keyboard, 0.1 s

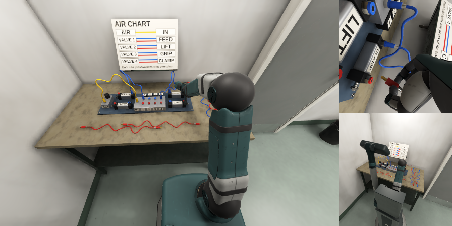R 104 506 706, 46 54 71, -82 -4 57, 0, tips 20 36 105, 19 57 107, 6 45 63. Base. Head 0 49. Camera 1473, 0 75 66, 100 0 0

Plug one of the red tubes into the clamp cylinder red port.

> d3 f3 w7 l1 x1
